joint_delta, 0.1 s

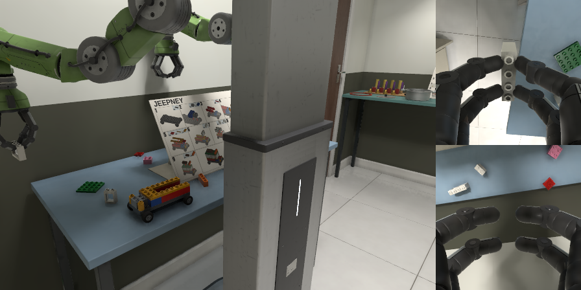R joints -8 -6 79 38 58 -145 -17, 530 -131 318, 0 0 -100, 13 99 0, 14, tips 18 -15 131, 18 15 130, -18 15 131, -18 -15 130. L joints 34 -7 47 63 134 129 -165, 434 433 181, 0 1 -100, 9 -100 -1, 9, tips 18 13 145, 18 -13 145, -18 -12 145, -18 13 145. Torso joints 837. Base. Camera -461 535 413, 69 -66 -31, -69 -72 0

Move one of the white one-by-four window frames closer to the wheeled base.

R500500500500500500500502t500498502i500502502m500503502r500498502 L500500500500500500501491t500481490i500528485m500529484r500472484 B500500500
